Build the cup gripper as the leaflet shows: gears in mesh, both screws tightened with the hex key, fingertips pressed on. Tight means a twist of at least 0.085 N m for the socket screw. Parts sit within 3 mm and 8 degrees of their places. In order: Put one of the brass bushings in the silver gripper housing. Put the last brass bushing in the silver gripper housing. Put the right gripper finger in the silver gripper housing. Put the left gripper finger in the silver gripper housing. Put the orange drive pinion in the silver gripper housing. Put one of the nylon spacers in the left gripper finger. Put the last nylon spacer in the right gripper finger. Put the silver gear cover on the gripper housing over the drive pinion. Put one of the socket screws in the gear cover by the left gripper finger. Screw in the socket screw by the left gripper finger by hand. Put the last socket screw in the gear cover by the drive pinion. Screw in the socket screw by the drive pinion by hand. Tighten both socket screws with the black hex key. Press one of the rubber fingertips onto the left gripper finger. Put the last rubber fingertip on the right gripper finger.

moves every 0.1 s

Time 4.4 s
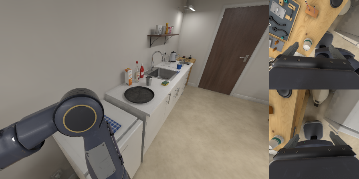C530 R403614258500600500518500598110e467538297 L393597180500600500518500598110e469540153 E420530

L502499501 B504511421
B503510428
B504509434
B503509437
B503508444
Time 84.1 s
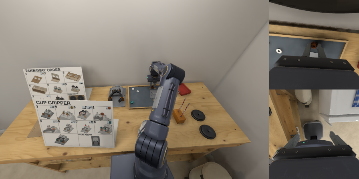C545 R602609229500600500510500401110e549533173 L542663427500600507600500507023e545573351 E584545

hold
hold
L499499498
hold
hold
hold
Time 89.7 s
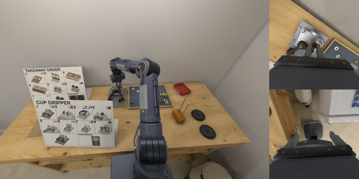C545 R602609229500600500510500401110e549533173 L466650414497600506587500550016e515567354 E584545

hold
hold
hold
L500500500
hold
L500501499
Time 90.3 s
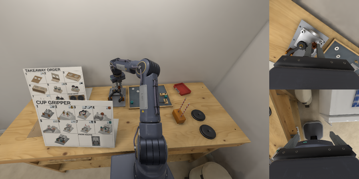C545 R602609229500600500510500401110e549533173 L466651414496600506587500550016e516568354 E584545

hold
L500501499500500499500
L500501499
L499502499
L499502499
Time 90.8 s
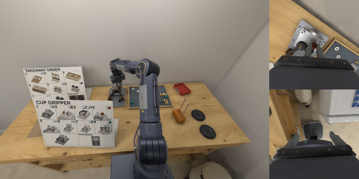C545 R602609229500600500510500401110e549533173 L466652414497600506587500550016e515568354 E584545

hold
L500501499
L500502499
L500502499
L500502499
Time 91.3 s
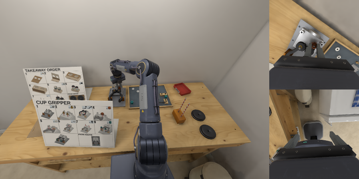C545 R602609229500600500510500401110e549533173 L466653414497600506587500550016e515569354 E584545

L500501499499500500500
L500502499
L499502499
hold
L499502499
hold
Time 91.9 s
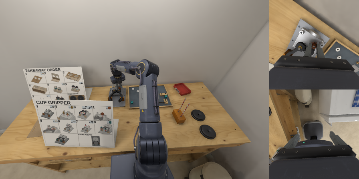C545 R602609229500600500510500401110e549533173 L466654414497600505587500550016e515569355 E584545

L500503499
hold
L500502499
hold
hold
L500501499
L500499499
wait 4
L499499499500500500515
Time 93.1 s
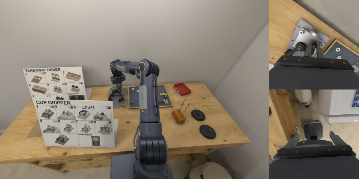C545 R602609229500600500510500401110e549533173 L466654414497600505587500550016e515569355 E584545

L499499499500500500504
hold
hold
hold
hold
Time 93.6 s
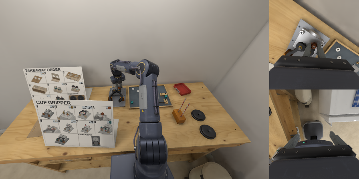C545 R602609229500600500510500401110e549533173 L466654414497600505587500550020e515569355 E584545

hold
hold
L500496499
L500491498
L500483498
L502478498500501500500
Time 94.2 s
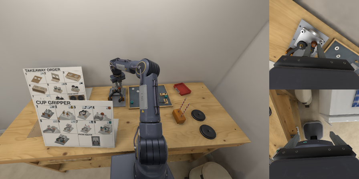C545 R602609229500600500510500401110e549533173 L466650414497600505587500550020e515568354 E584545

L507479500500504499500
L513484502499508499500
L519492503499512499500
L524498503499515500510
L526501502498517499500
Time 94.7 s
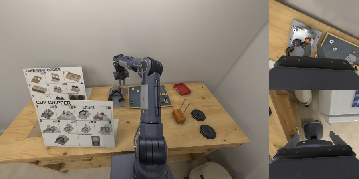C545 R602609229500600500510500401110e549533173 L475645415499600504595500532020e518564351 E584545

L528500503498517499500
L527504504499514499500
L527510505499511500500
L525516507500508500500
L524518508500505500500
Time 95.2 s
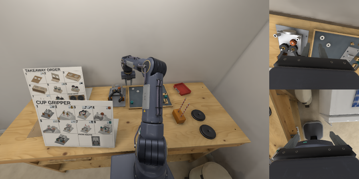C545 R602609229500600500510500401110e549533173 L487649418500600502599500513030e522565351 E584545

L523518508500504500500
L522520508500504500500
L515521506
L507520503
L502516501
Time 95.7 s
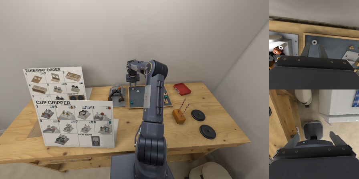C545 R602609229500600500510500401110e549533173 L497660422500600502600500508030e525570355 E584545

L500510499
L500504499
L500500499500501500500
L500499499
hold
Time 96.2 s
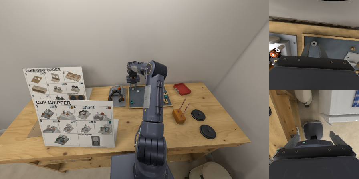C545 R602609229500600500510500401110e549533173 L497662422500600502600500507030e525571355 E584545

hold
L499500499
L499502499
L500504499
L500505498
L500504498
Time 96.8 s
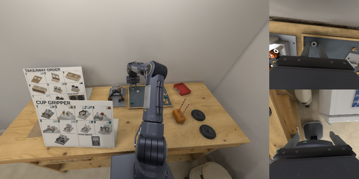C545 R602609229500600500510500401110e549533173 L497664422500600502600500507030e526572356 E584545

L499504498
L499503499
L499502499
L500501499
L499501499
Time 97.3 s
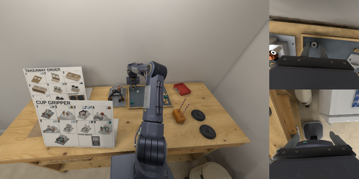C545 R602609229500600500510500401110e549533173 L497666422500600502600500507030e526573356 E584545

L499501499
L499501499
hold
L499500498
hold
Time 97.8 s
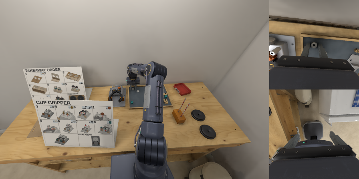C545 R602609229500600500510500401110e549533173 L497667421500600502600500507030e525573356 E584545

hold
hold
L500499499501500500470
L500499500
hold
hold
